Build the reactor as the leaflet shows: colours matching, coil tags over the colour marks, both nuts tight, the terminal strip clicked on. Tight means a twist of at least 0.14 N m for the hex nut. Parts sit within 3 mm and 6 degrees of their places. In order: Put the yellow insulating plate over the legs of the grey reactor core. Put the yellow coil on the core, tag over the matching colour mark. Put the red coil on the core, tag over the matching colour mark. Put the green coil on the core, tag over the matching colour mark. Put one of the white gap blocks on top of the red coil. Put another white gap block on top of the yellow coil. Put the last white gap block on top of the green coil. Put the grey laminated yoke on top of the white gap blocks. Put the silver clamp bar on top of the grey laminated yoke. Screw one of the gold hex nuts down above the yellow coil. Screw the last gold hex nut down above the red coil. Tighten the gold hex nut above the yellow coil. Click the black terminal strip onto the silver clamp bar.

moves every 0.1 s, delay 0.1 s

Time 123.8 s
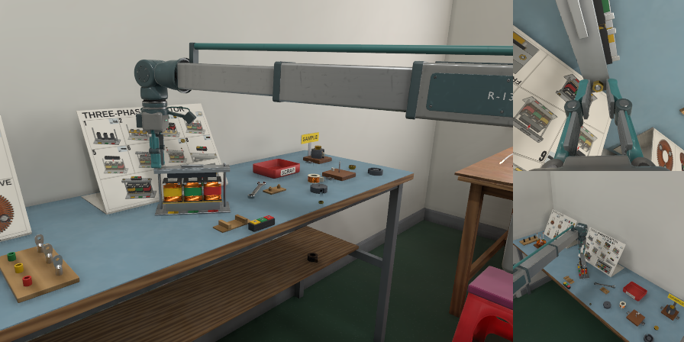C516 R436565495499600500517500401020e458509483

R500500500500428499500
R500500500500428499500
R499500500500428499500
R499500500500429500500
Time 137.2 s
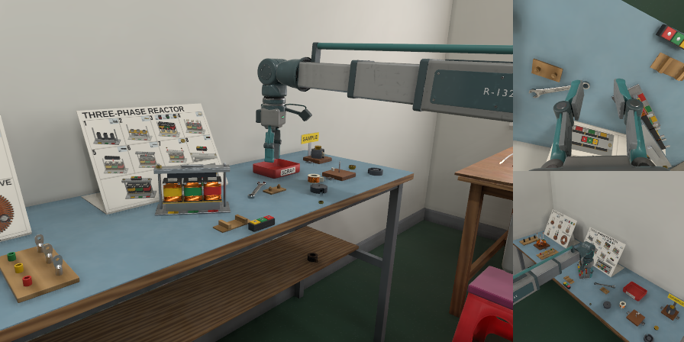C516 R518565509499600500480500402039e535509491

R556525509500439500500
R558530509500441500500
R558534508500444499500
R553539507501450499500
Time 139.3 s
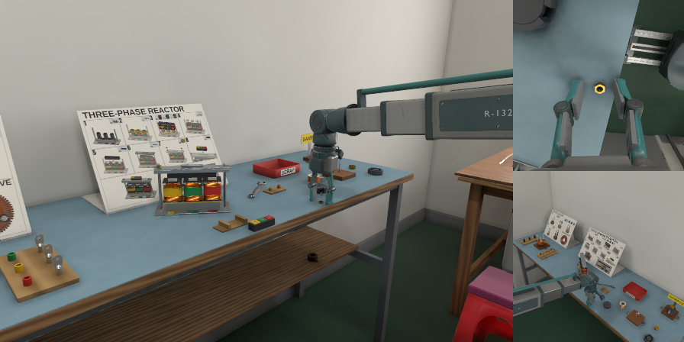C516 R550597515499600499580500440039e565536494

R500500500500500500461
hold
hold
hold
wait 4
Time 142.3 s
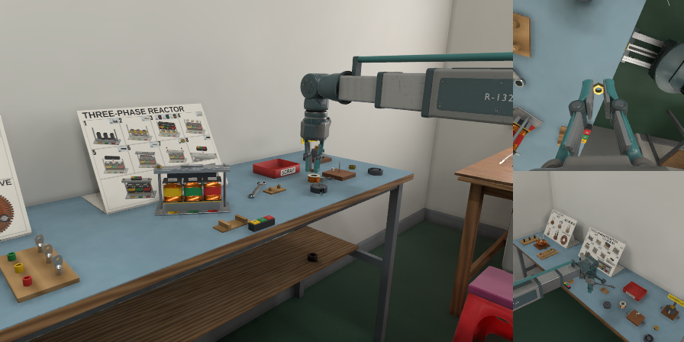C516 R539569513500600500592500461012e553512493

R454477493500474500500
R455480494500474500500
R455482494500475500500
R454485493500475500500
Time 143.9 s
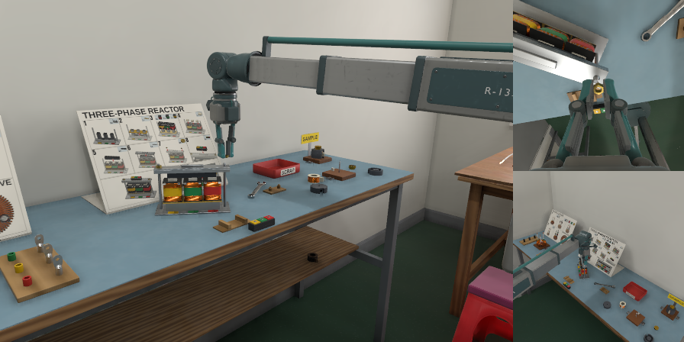C516 R480561503501600500583499555012e500506487

hold
hold
R501504499
R501507499499501500500
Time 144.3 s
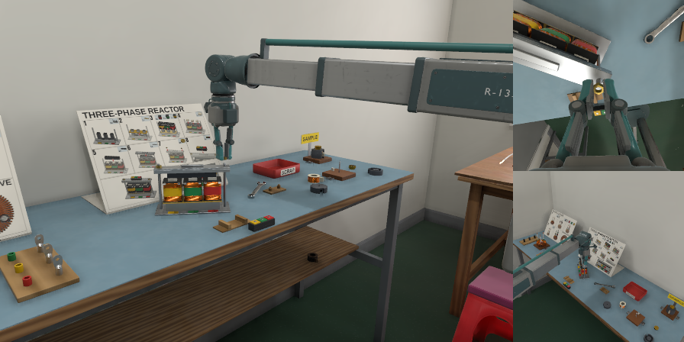C516 R480562502501600500583499556012e500506487

R501510499
R501510499
hold
R500504499
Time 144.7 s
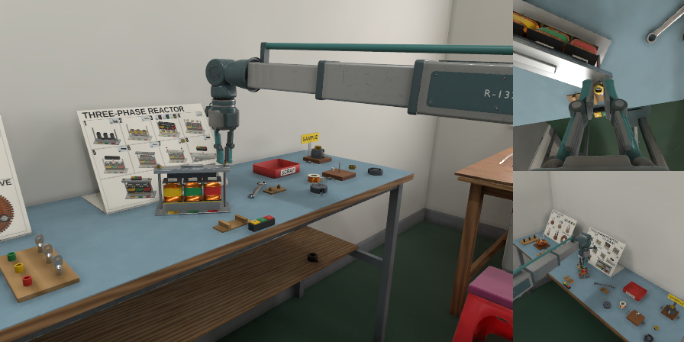C516 R480565502501600499583500555012e500509487

hold
hold
R500501500500522500500
R500501500500545500500
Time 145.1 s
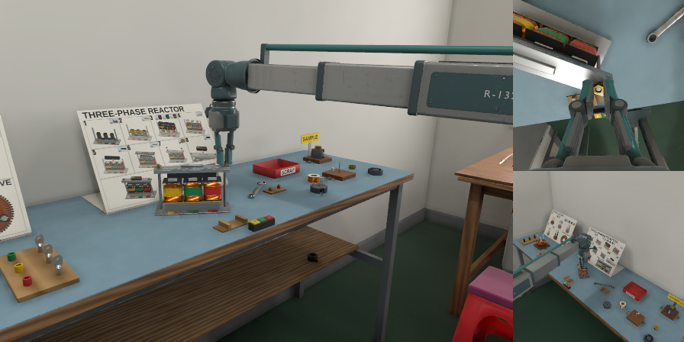C516 R480565502501600499586500551012e500509487

R500501500501563500500
R499501500500569500500
R499501500500571500500
R499501500500572500500
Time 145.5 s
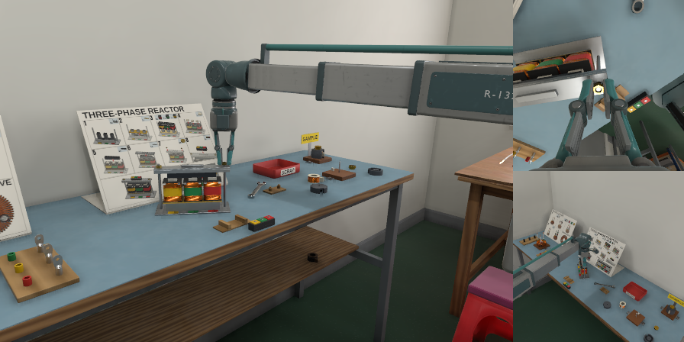C516 R480565502500600499598500481012e500509487

R499501500500573500500
R499501500500573500500
R500502500500573500500
R500502500501573500500
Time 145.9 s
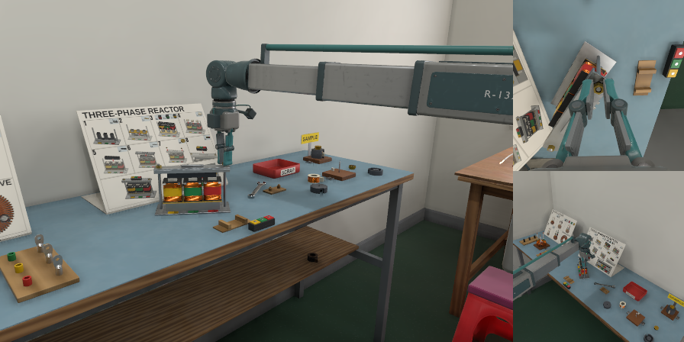C516 R480565502500600499554500416012e500509487

R500502500501573501500
R500502500500573501500
R499502500500573501500
R499501500500573500500
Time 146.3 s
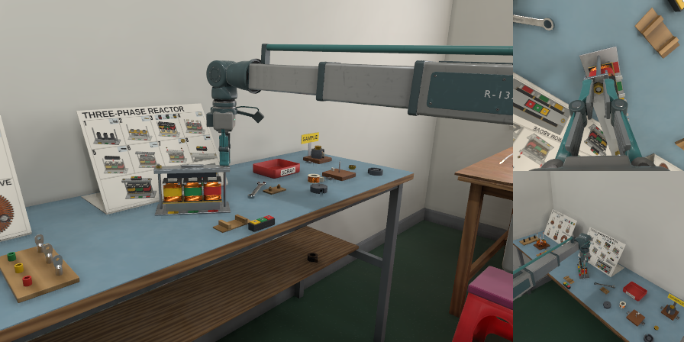C516 R480565502499600500475500403012e500509487

R499501500500573500500
R499501500500572500500
R499501500500572500500
R499501500500573500500
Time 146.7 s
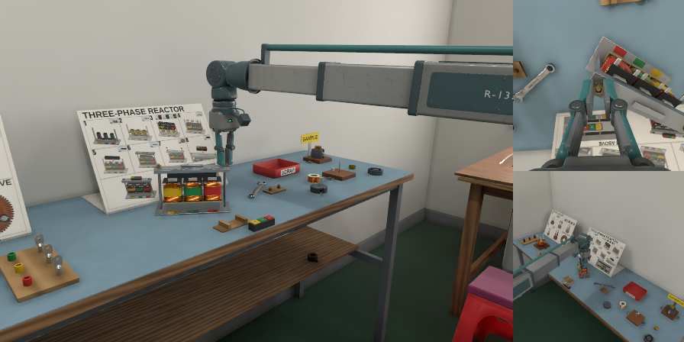C516 R480565502500600501412500452012e500509487

R499501500500573500500
R499501501500573500500
R499501501500573500500
R500501501500573501500
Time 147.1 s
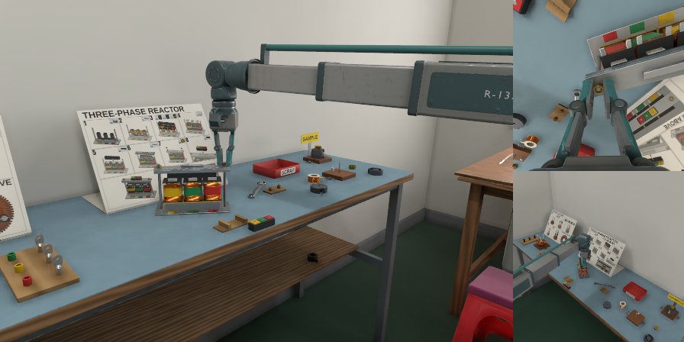C516 R480565502500600501405500531012e500509487

R500501501501573501500
R500501500501572500500
R500501500500572500500
R500501500500573500500
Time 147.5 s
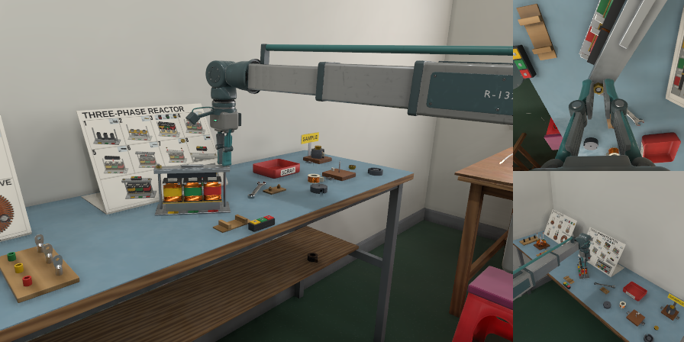C516 R480565502501600501457500590012e500509487

R501501500500573500500
R501501500500569500500
R501501500500550500500
R501501500500528500514
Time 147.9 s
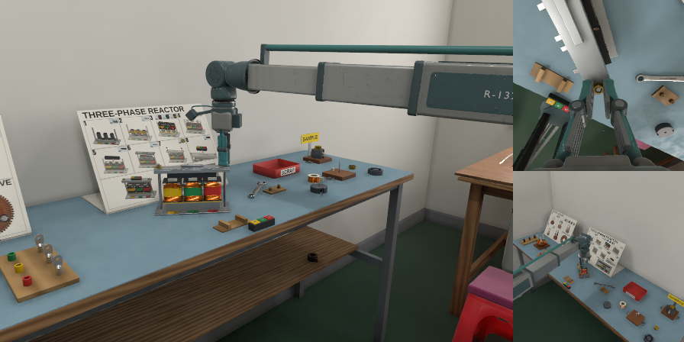C516 R480565502501600500531500595012e500509487

R501501500500512500508
hold
hold
hold
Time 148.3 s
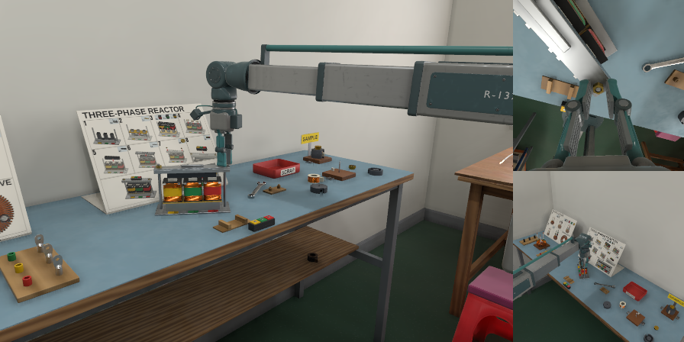C516 R480566502501600500541500591020e500509487

hold
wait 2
R499500499500477500500
R499500499500455500500
R499500499500437500500
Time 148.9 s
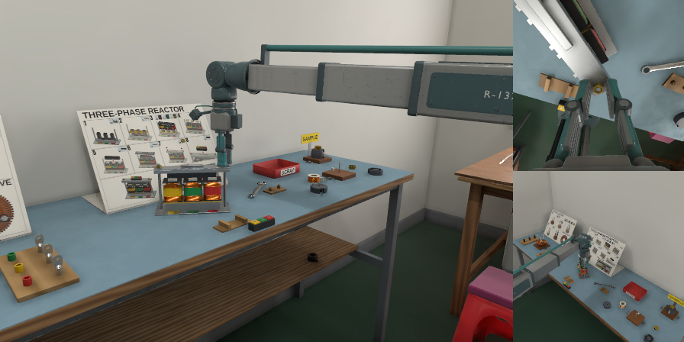C516 R480565502501600500522500598020e500509487

R500500500500431500500
R500500500500429500500
R500500500500429500500
R500500500500429500500
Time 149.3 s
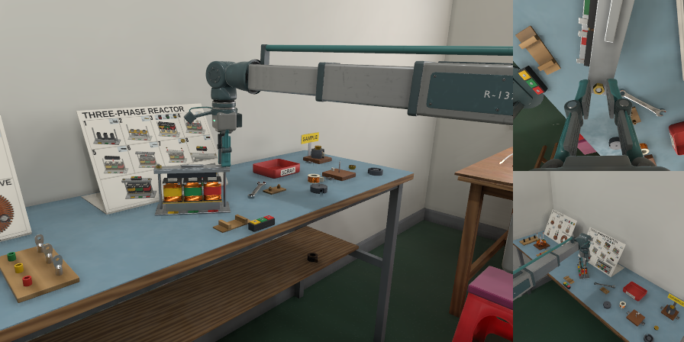C516 R480565502501600501447499585020e500509487

R500500501500428500500
R500500500500428500500
R500500500500428500500
R500500500500428499500
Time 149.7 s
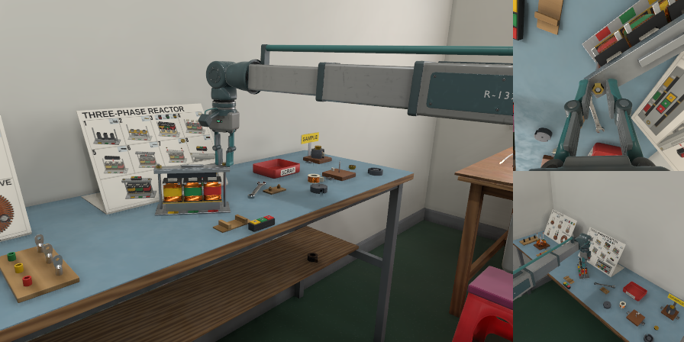C516 R480565502500600501402499520020e500509487

R500500500500428499500
R500500500500428500500
R500500500500429500500
R500500500500429500500
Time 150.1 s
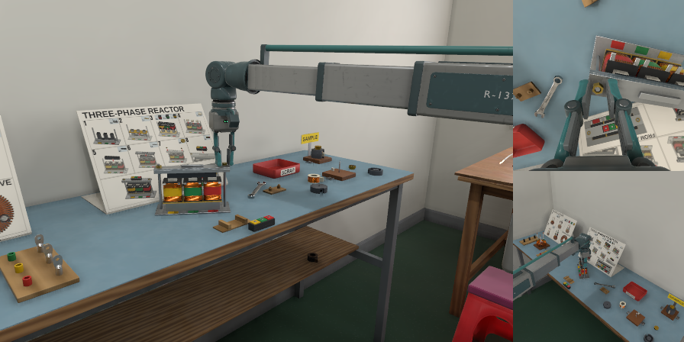C516 R480565502499600501418500443020e500509487

R500501500500428500500
R500501500500428500500
R500501500500428500500
R500500500500428500500
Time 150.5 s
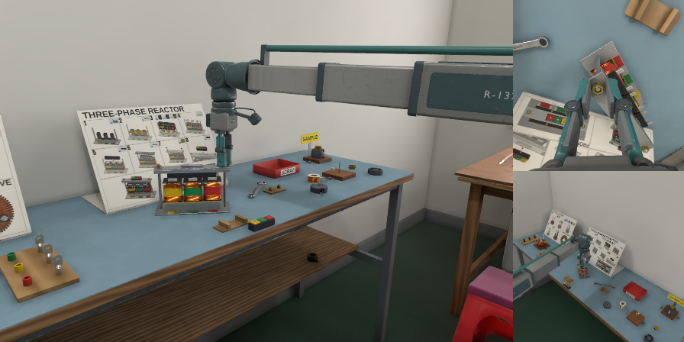C516 R480566502499600500484500401020e500509487

R500500500500428500500
R500499500500428500500
R500499500500429500500
R500499500500429500500
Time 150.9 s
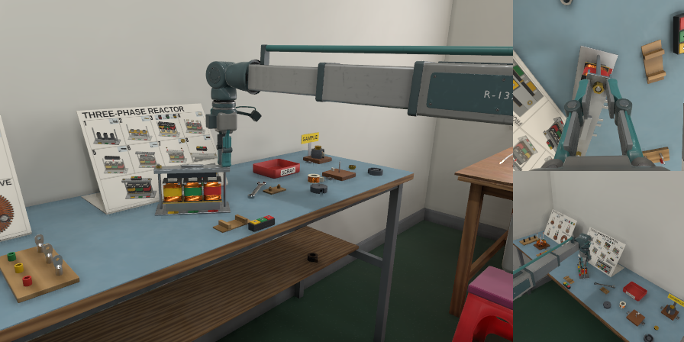C516 R480565502499600499560500420020e500509487

R500500500501428500500
R499500500501428500500
R499500500500432500500
R499500500500451500500
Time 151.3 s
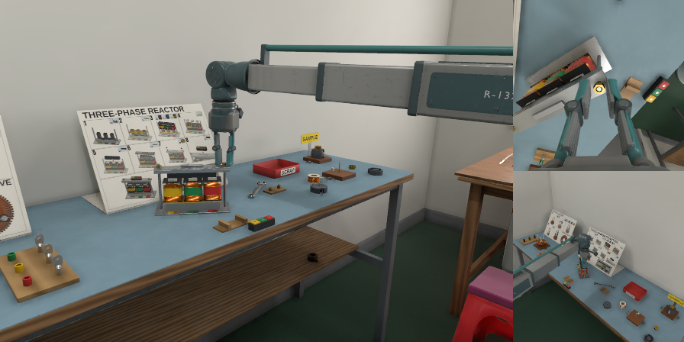C516 R480565502500600499599500487020e500509487

R500500500500472500500
hold
hold
hold
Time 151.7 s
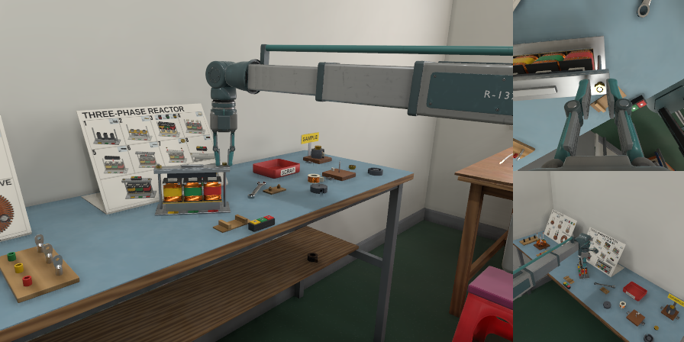C516 R480565502500600499599500511020e500509487

R500500500500500500480
hold
hold
hold
hold
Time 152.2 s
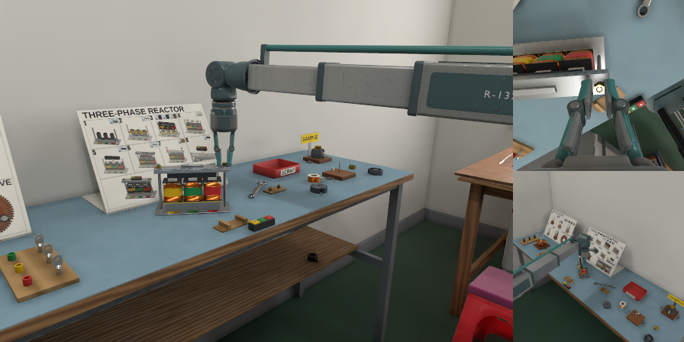C516 R480565502500600499599500511013e500509487

hold
hold
hold
R499500500500522500500
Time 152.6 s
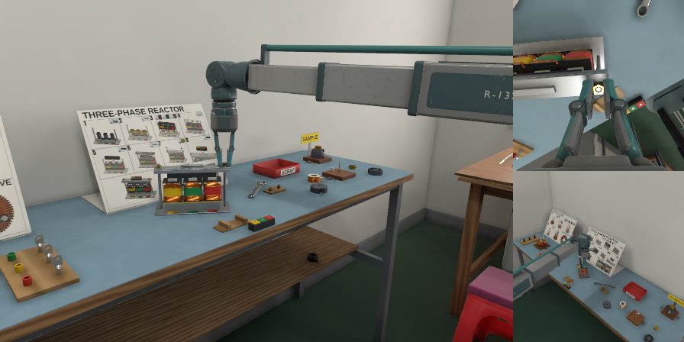C516 R480565502500600499599500511012e500509487

R499501500500545500500
R499501500500563500500
R499501500500569500500
R499500500500571500500
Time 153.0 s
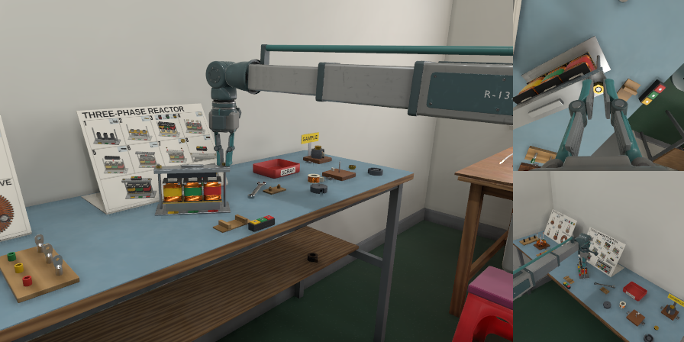C516 R480565502500600499590500455012e500509487

R499500499500571501500
R499500500500572501500
R499501500500572501500
R499501500500572500500
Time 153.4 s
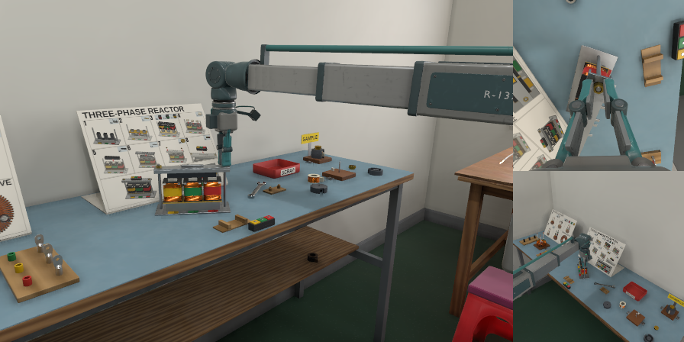C516 R480566502499600500530500405012e500509487

R499501499500572500500
R499501499500572500500
R499501499500572501500
R499501499500572501500
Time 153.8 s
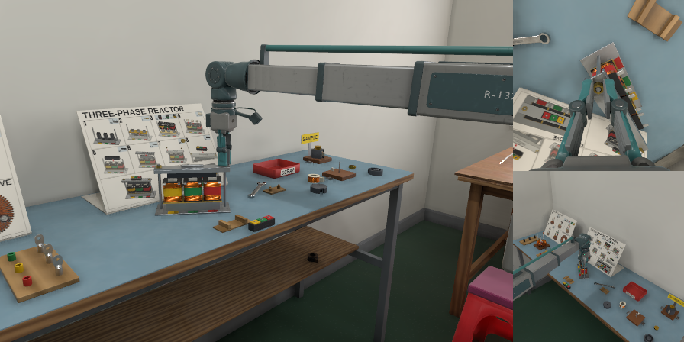C516 R480566502499600500452500412012e500509487

R499501499500572501500
R499501499500571500500
R499501499500571500500
R499500499500572500500
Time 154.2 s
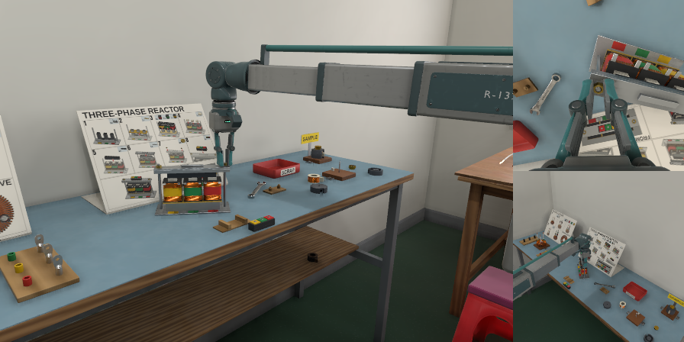C516 R480566502500600501404500474012e500509487

R499500499500572501500
R499500499500572501500
R499500499500572501500
R499500499500572501500
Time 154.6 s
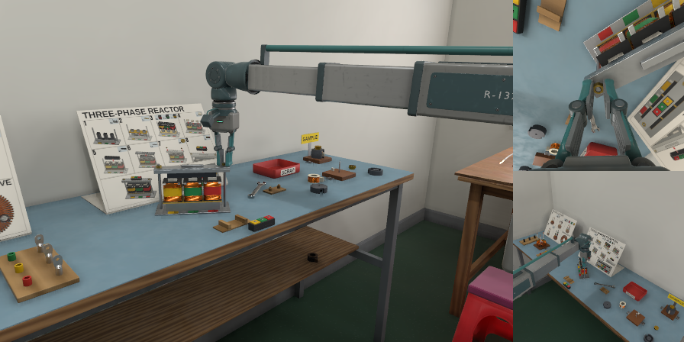C516 R480566502501600501414500552012e500509487

R499501500500572501500
R499500500500571501500
R499500500500571500500
R499500500500572500500
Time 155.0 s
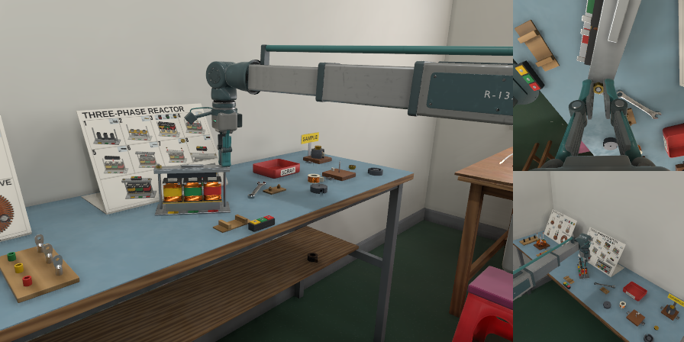C516 R480566502501600501477500597012e500509487

R499500500500568500500
R499500500500550501500
R499500500501528500514
R499500500500511500508
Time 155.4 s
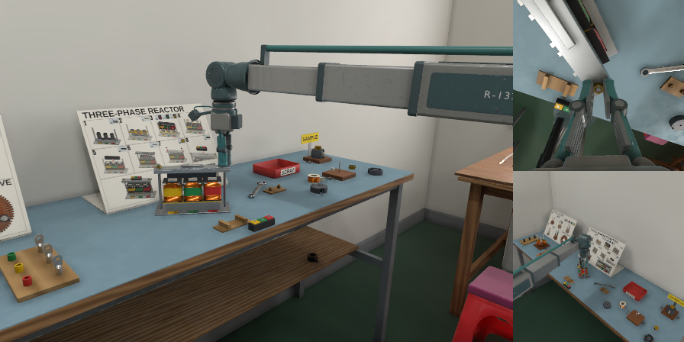C516 R480566502501600500538500593013e500510487

hold
R500500500500501500500
hold
hold
hold
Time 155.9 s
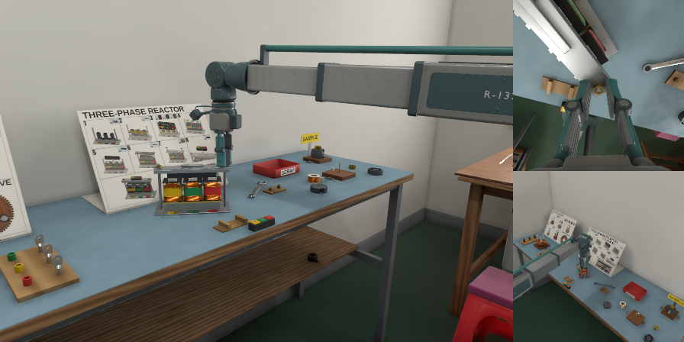C516 R480566502501600500541499591020e500509487

R500500500500477500500
R500500500500455500500
R500499500500438500500
R500499500500432500500
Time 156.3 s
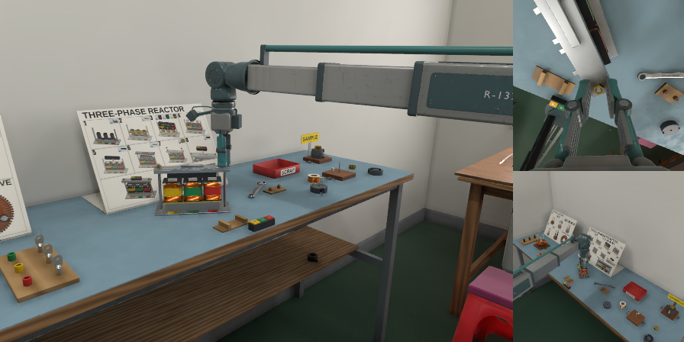C516 R480566502501600501504499600020e500509487

R500499500500429500500
R500500500500428500500
R500500500500428500500
R500500500500428500500
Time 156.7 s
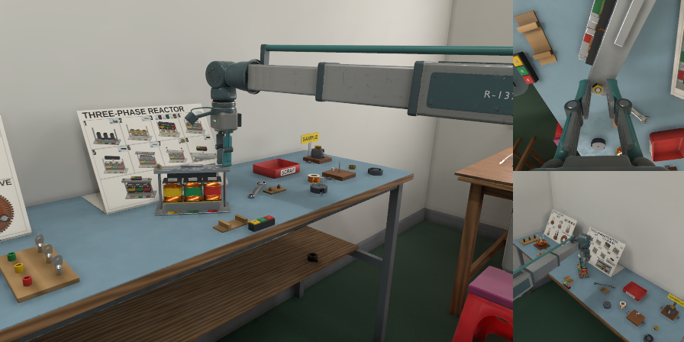C516 R480565502500600501431499573020e500509487

R501500500500428499500
R501500500500428499500
R501501500500429499500
R500501500500429500500
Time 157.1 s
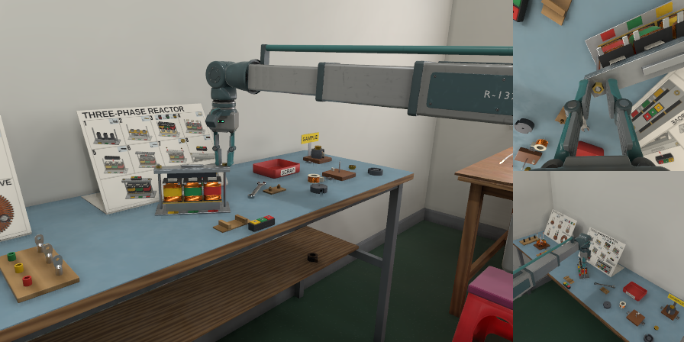C516 R480565502500600501400500501020e500509487

R500501500500428500500
R500500500500428500500
R500499500500428500500
R500499500500428500500
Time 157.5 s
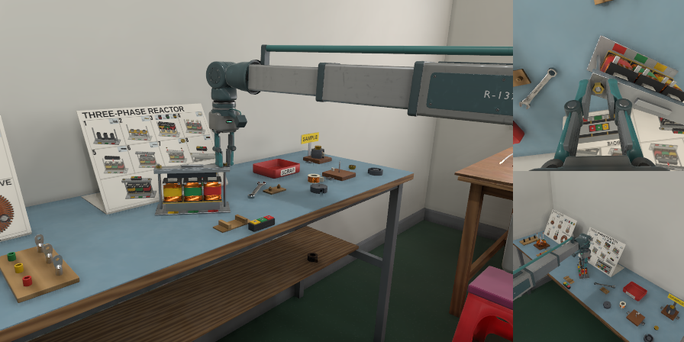C516 R480566502499600501430500428020e500509487

R500499500500428499500
R500499500500428499500
R500500500500429499500
R500500499500429500500
